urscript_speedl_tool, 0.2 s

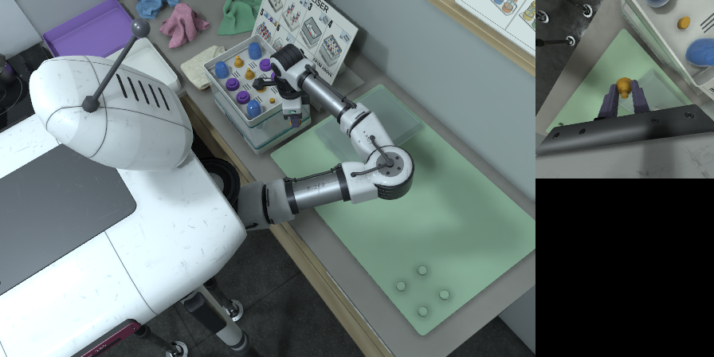R -56 1050 786, 0 100 0, 1 0 100, 23. Base. Camera 1261, -11 86 50, 99 12 0

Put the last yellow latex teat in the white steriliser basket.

speedl(in_tool([0.127, 0.203, -0.028, 0.01, 0.00, 0.20]), a=5)
rq_move(255)
set_base([0.000, 0.000, 0.00])
